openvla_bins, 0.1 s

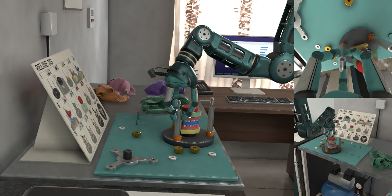R 95 51 1102, -6 98 21, 74 -10 66, 15, tips 0 -17 152, 12 7 151, -14 8 152. Base. Camera 400, 3 -97 -23

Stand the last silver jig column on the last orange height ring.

129 127 127 128 128 128 41 128 125 127 132 131 128 123 130 127 128 128 128
